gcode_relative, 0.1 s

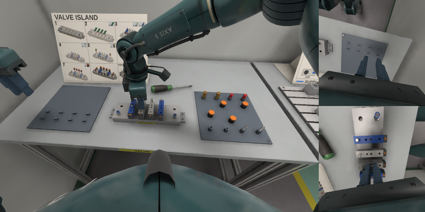R 443 65 64, -1 -1 -100, -99 -11 1, 9. L 414 410 155, 0 0 -100, 7 100 0, 24. Base. Head 0 48. Camera 108 0 428, 67 0 -74, 0 -100 0

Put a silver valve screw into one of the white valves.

T1 G91 G1 X0.0 Y0.0 Z0.0 A-0.1 B-0.1 C11.6 S22.8
